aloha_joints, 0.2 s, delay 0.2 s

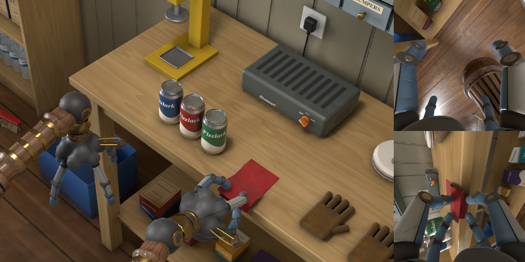R joints 100 56 -106 112 26 -28 -106, 719 -506 890, 91 5 -42, -34 68 -65, 50, tips 0 -35 179, 35 0 178, 0 35 179, -35 0 179. L joints -83 49 83 93 -49 -97 85, 580 -92 745, 0 0 -100, 0 -100 0, 195, tips 0 110 179, 110 0 179, 0 -110 179, -110 0 179. Torso joints 318. Camera -126 -1095 2199, 53 45 -72, 67 -74 4
[-1.445, 0.858, 1.453, 1.619, -0.857, -1.691, 1.485, 1.00, 0.000, 0.110, 0.179, 0.110, 0.000, 0.179, 0.000, -0.110, 0.179, -0.110, 0.000, 0.179, 1.743, 0.979, -1.845, 1.957, 0.455, -0.492, -1.845, 0.26, 0.000, -0.035, 0.179, 0.035, 0.000, 0.178, 0.000, 0.035, 0.179, -0.035, 0.000, 0.179, 0.318]

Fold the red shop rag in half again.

[-1.446, 0.858, 1.453, 1.620, -0.857, -1.691, 1.485, 1.00, 0.000, 0.110, 0.179, 0.110, 0.000, 0.179, 0.000, -0.110, 0.179, -0.110, 0.000, 0.179, 1.767, 0.956, -1.855, 1.956, 0.432, -0.459, -1.854, 0.32, 0.000, -0.042, 0.180, 0.043, 0.000, 0.179, 0.000, 0.043, 0.179, -0.043, 0.000, 0.179, 0.318]
